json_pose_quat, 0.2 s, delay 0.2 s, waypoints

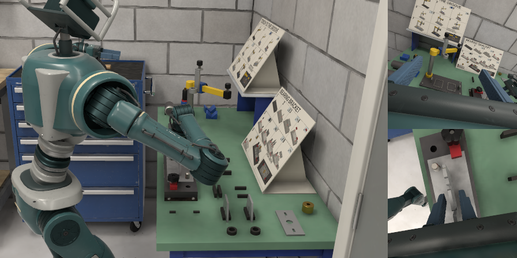R 397 -68 83, 22 36 -91, 86 -51 0, 26. L 386 400 357, 87 -48 -12, -47 -88 8, 110. Base. Camera -418 -1258 750, 55 75 -36, 82 -58 4
{"right": {"position": [0.397, -0.068, 0.083], "rotation": [0.104, -0.850, -0.482, -0.186], "gripper": 0.026}, "left": {"position": [0.386, 0.400, 0.357], "rotation": [0.191, 0.733, -0.157, 0.634], "gripper": 0.110}, "base": [0.000, 0.000, 0.000]}

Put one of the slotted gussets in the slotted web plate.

{"right": {"position": [0.393, -0.113, 0.126], "rotation": [0.105, -0.852, -0.479, -0.182]}, "base": [0.000, 0.001, 0.000]}
